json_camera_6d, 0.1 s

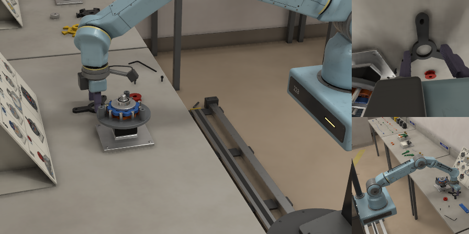R -201 -27 1496, -3 87 50, -33 -48 81, 56. Base. Camera 743, 2 -87 -49
{"arm": {"position": [-0.201, -0.027, 1.496], "rotation": [-0.942, 0.143, -0.303, -0.334, -0.477, 0.813], "gripper": 0.056}, "base": [0.000, 0.000, 0.000]}

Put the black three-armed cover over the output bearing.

{"arm": {"position": [-0.200, -0.025, 1.499], "rotation": [-0.942, 0.144, -0.302, -0.334, -0.476, 0.814], "gripper": 0.056}, "base": [0.000, 0.000, 0.000]}
